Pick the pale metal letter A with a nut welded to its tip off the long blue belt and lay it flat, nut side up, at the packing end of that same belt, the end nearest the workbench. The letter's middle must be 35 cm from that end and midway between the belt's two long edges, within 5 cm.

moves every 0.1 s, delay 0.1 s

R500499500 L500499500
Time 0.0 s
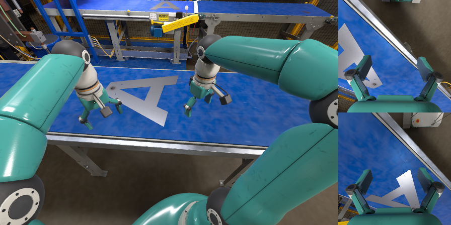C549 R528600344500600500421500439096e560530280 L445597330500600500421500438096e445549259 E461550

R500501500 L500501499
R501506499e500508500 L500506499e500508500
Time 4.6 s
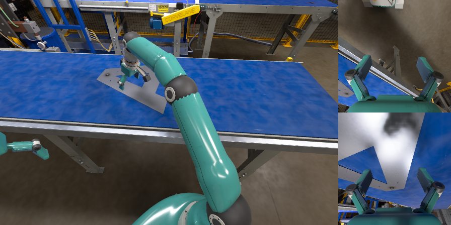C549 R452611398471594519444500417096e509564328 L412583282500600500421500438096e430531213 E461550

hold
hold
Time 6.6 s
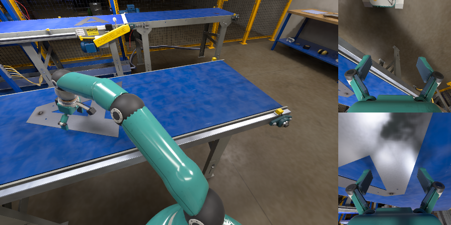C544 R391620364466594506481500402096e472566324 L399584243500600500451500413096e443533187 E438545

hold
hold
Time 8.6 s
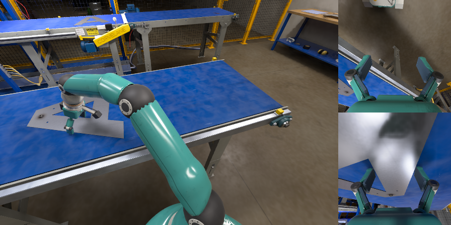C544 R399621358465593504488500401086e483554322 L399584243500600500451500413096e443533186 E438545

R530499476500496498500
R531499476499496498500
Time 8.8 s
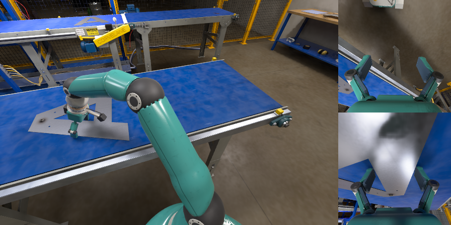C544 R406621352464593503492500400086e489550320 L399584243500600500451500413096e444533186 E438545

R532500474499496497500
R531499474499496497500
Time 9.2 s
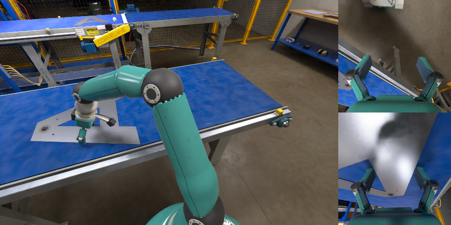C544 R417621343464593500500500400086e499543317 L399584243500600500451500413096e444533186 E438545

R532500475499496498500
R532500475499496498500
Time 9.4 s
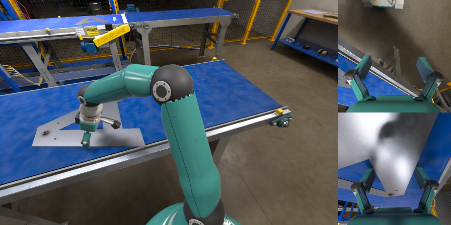C544 R421621340463593500502500400086e505540315 L399584243500600500451500413096e444533186 E438545

R533500474499495497500
R532500473499495498500
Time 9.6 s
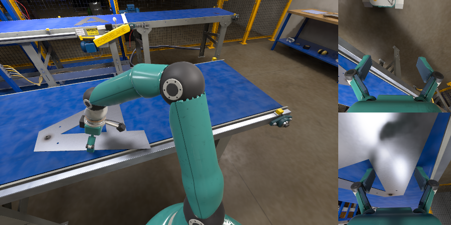C544 R428621334464593498507501400086e509537312 L399584243500600500451500413096e444533186 E438545

R532500474499496497500
R532500474500496497500
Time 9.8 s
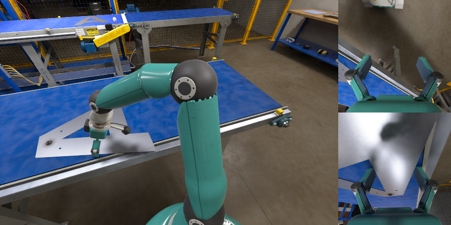C544 R432621331465594497510501401086e514536310 L399584243500600500451500413096e444533186 E438545

R532500475499496498500
R533500475499495498500
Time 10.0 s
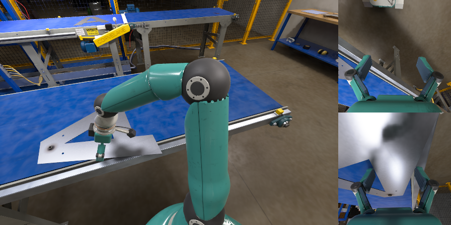C544 R438621326465594496514501401086e519534308 L399584243500600500451500413096e444533186 E438545

R533500475499496499500
R533499475498496497500
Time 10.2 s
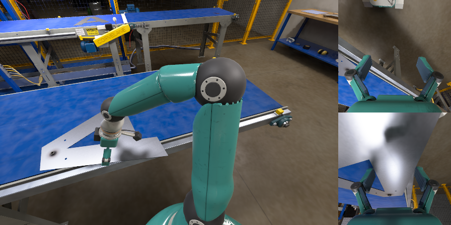C544 R443621322464593496518502402086e525533305 L399584243500600500451500413096e443533186 E438545

R532498475498496498500
R533498475498496498500
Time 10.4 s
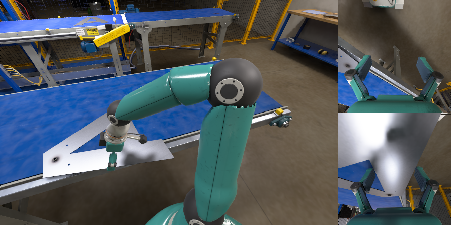C544 R449621317465594494522502402086e530532302 L399584243500600500451500413096e444533186 E438545

R531497476498497498500
R529497478499497498500
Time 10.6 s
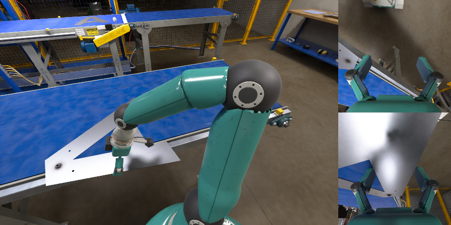C544 R455621312466594492525501403087e536532299 L399584243500600500451500413096e443533186 E438545

R524497481499497499500
R516497488
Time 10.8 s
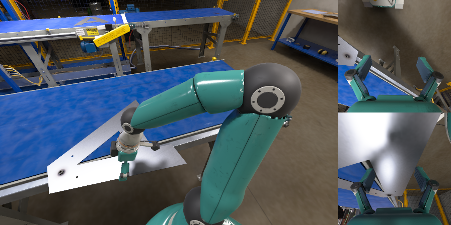C544 R460621309466594491527501404086e540532297 L399584243500600500451500413096e443533187 E438545

hold
hold
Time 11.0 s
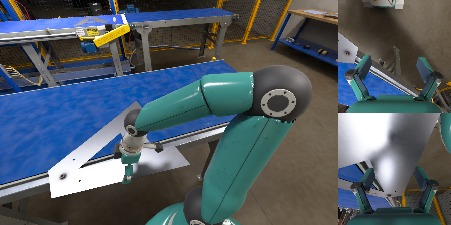C544 R461621308466594491528501404086e541532296 L399584243500600500451500413096e443533187 E438545

hold
R502497498499500499514
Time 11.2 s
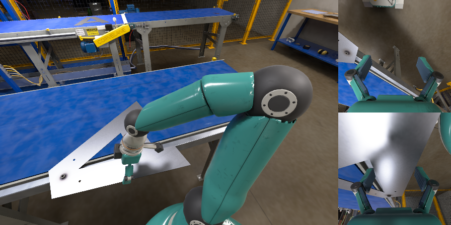C544 R461621308467594491528501404086e541532296 L399584243500600500451500413096e443533187 E438545

hold
hold
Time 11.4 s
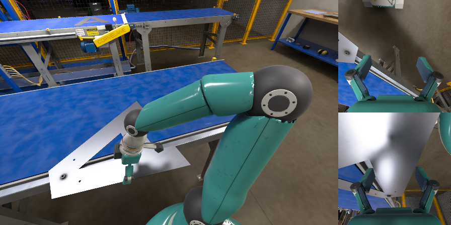C544 R461621307467594490528500404094e541532297 L399584243500600500451500413096e443533187 E438545

hold
R499498499502502500500
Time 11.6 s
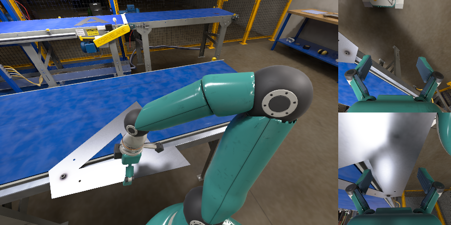C544 R461621307467594490528500404096e541532297 L399584243500600500451500413096e443533187 E438545

R499497497505505499500
R498497494509507498500
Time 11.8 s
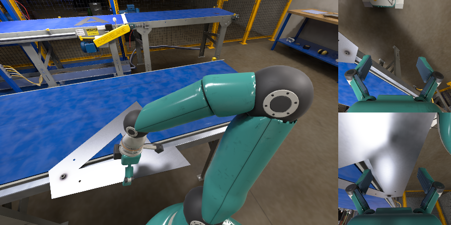C544 R461621307468595495525503403096e542532297 L399584243500600500451500413096e443533187 E438545

R497497493512509497500
R496496493513510498500
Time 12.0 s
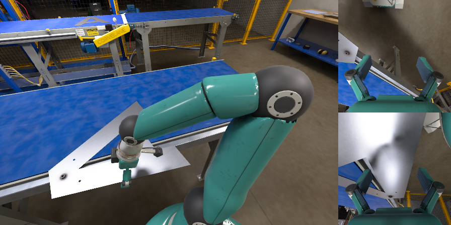C544 R460620305471595509517514402096e542533298 L399584243500600500452500413096e443533187 E438545

R496496493514510498500
R496497494514509498500
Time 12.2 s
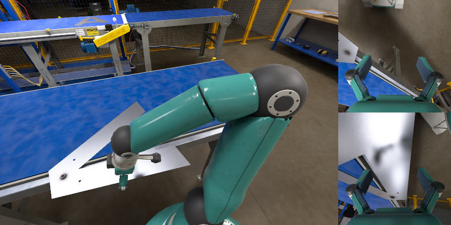C544 R459620304473595518512522403096e539532299 L399584243500600500451500413096e443533187 E438545

R496498495515509498500
R496499495516508498497
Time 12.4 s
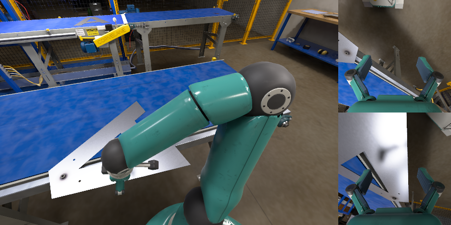C544 R458620303476592530506533406096e534532299 L399584243500600500451500413096e443533187 E438545

R496499496516506498500
R496499497516505497495
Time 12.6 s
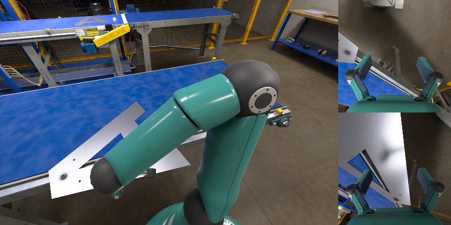C544 R457620302480587546502547412092e527530298 L399584243500600500451500413096e443533187 E438545

R495500498516504497500
R495500498517503498500
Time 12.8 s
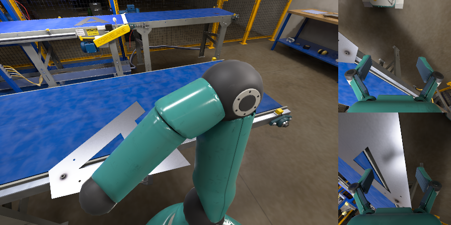C544 R456620301483583554501555416091e518530295 L399584243500600500451500413096e443533187 E438545

R495500498517503498500
R496500498517503497494
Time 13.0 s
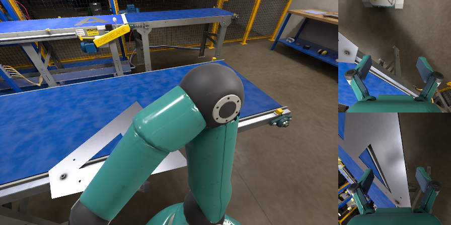C544 R455620301487573567500568426090e510530291 L399584243500600500451500413096e443533187 E438545

R496500499517502497500
R496501502517502498488
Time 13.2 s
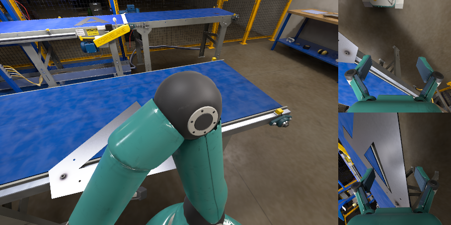C544 R454621301489566574501575434085e502530286 L399584243500600500452500413096e443533187 E438545

R496503507517503498500
R495504512517503498478
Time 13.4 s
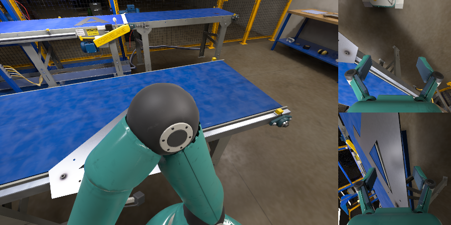C544 R453622303492553584501584446073e493533282 L399584243500600500451500413096e443533187 E438545

R495505516517503498500
R496505516515503499480
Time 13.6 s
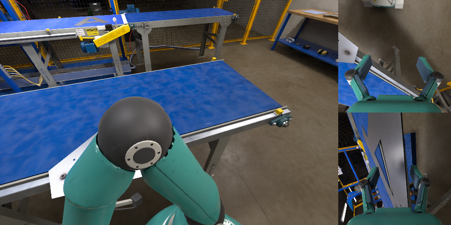C544 R452623307495543590501590457056e484536280 L399584243500600500452500413096e443533187 E438545

R497504514511503500500
R499502509507502500500
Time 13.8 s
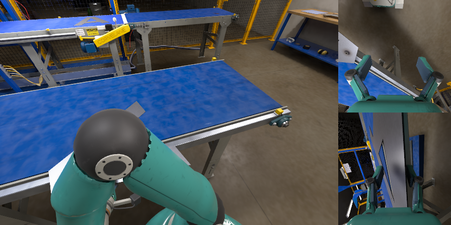C544 R451624309497537593500593463050e478540279 L399584243500600500451500413096e443533187 E438545

R500500503
hold
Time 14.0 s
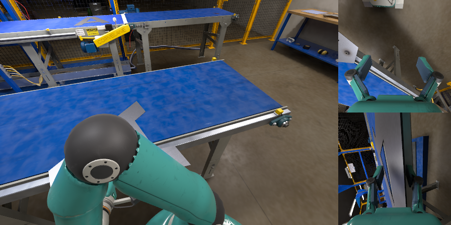C544 R451625310498535594500594465050e476541279 L399584243500600500451500413096e443533187 E438545

hold
hold
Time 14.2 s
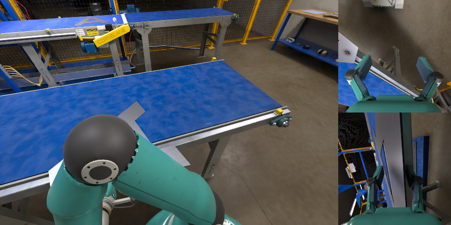C544 R451625310498535594500594465050e476541279 L399584243500600500451500413096e443533187 E438545

hold
R501498500500500500460
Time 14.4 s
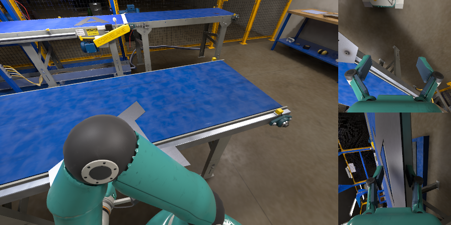C544 R451625310498535594500594465050e476541279 L399584243500600500451500413096e443533187 E438545

R501498500500500500460
R500498500500500500460
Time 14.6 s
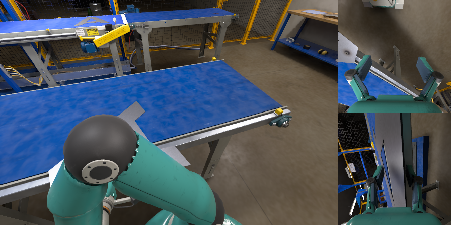C544 R451625310498535594500594465044e476541279 L399584243500600500451500413096e443533187 E438545

R500498500500500500460
R500499500500500500461
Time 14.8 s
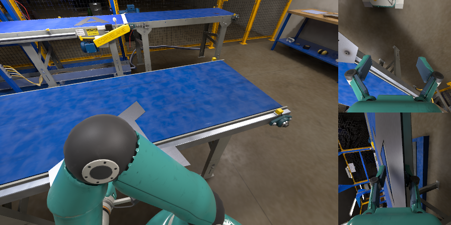C544 R451625310498535594500594465026e476541279 L399584243500600500452500413096e443533187 E438545

hold
hold
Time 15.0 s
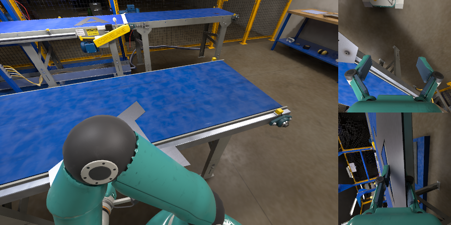C544 R451624310498532595501595468018e475542279 L399584243500600500451500413096e443533187 E438545

R501501500497500500500
R501500500
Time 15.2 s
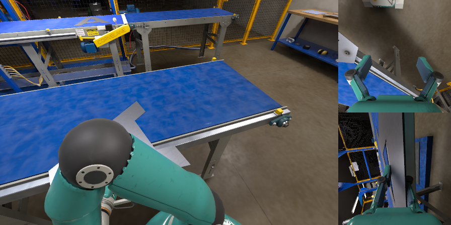C544 R451624310498529596501596471013e474542278 L399584243500600500452500413096e443533187 E438545

R501490501492500500500
R501478502490500500500
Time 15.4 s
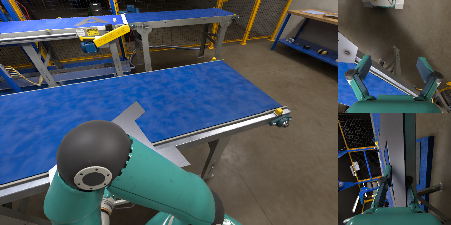C544 R451621310498530595502595470012e476541278 L399584243500600500452500413096e444533187 E438545

R500468504489500500500
R500464505489500501500
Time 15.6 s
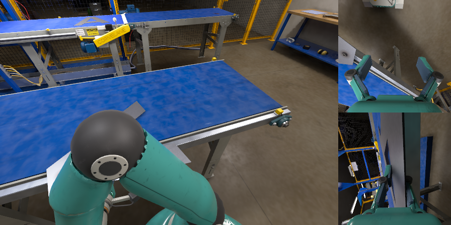C544 R451614311498536593502593464011e484537281 L399584243500600500451500413096e443533187 E438545

R500461505490500501500
R501460505491500501500
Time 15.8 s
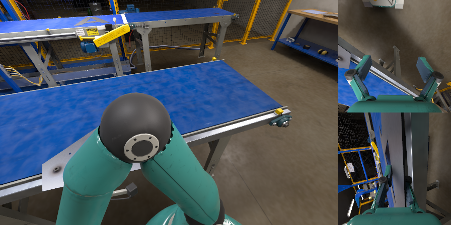C544 R451609311498539592502592461010e493533285 L399584243500600500451500413096e443533187 E438545

R501460506492501501500
R501458506493501501500
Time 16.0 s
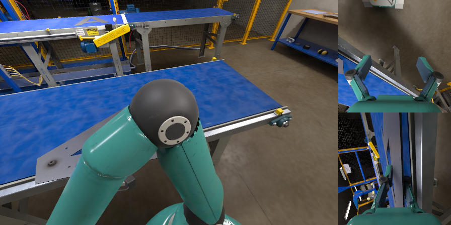C544 R451598313498544590503590456008e502531288 L399584243500600500452500413096e443533187 E438545

R501456510492501501500
R500454516492501502500
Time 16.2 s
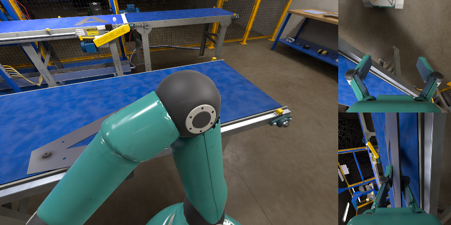C544 R451589316498549587503587451005e510530291 L399584243500600500452500413096e443533187 E438545

R500452521492501502500
R500451524493501501500
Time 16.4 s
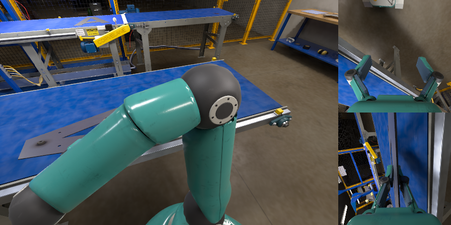C544 R451582320498552586502586448004e516530294 L399584243500600500452500413096e443533187 E438545

R501451526493501501500
R501451526493501501500
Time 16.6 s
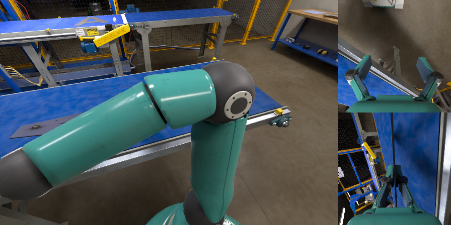C544 R451572325498556583503583444002e521530296 L399584243500600500452500413096e443533187 E438545

R501451523495501501500
R500453519499501501500
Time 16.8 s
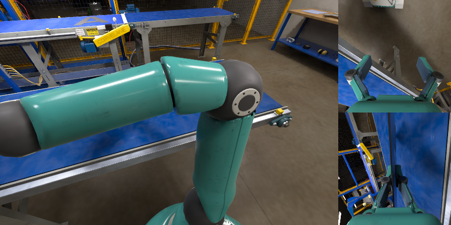C544 R451560332499563577502577437003e523530297 L399584243500600500452500413096e443533186 E438545

R498458515
R499467510
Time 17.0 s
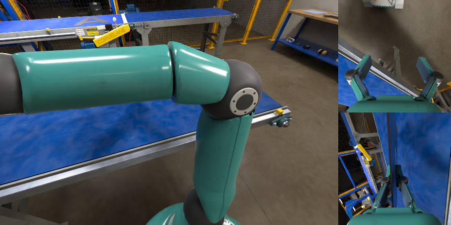C544 R451554334499564577502577437002e522530297 L399584243500600500452500413096e443533186 E438545

R500480505
hold
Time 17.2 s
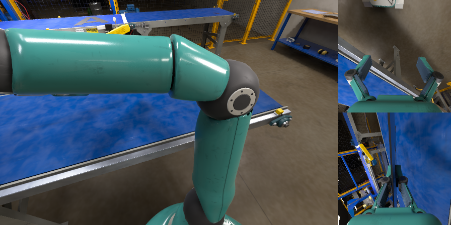C544 R451550336498563578502578437002e522530297 L399584243500600500452500413096e443533186 E438545

hold
hold
R505496512503501500500
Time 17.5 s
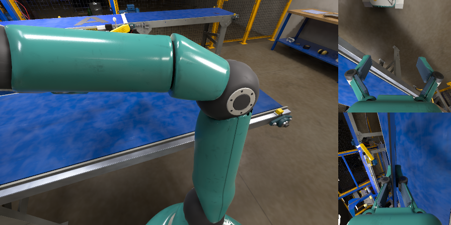C544 R451550336498563578502578437002e522530297 L399584243500600500451500413096e443533186 E438545

R511496526503503500500
R517496539504504501500
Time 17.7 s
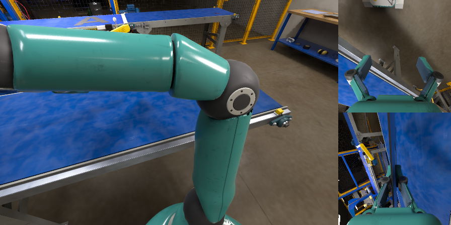C544 R452551340499563578501578437003e523530298 L399584243500600500452500413096e443533187 E438545

R519496544504505501500
R520496546504505500500
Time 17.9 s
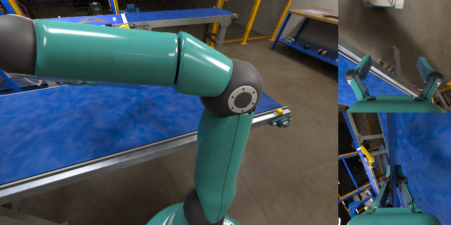C544 R456551349500563578499578437003e526531299 L399584243500600500451500413096e443533186 E438545

R521495547504505500500
R523496546504505500500
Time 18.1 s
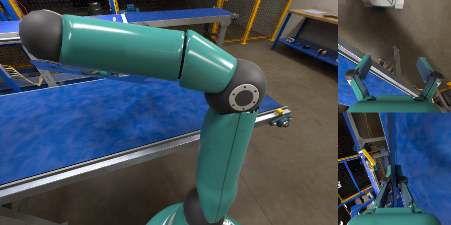C544 R460552360503563578497578437002e527531300 L399584243500600500452500413096e443533186 E438545

R527496543504505500500
R531497540504505500500
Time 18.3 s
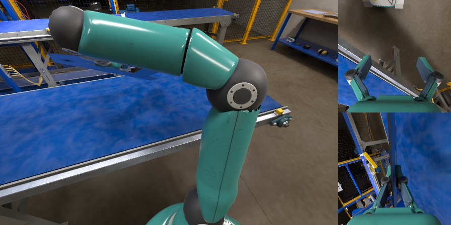C544 R467553372507563577495578437002e529532301 L399584243500600500451500413096e443533186 E438545

R534497539504504500500
R537496537504504499500
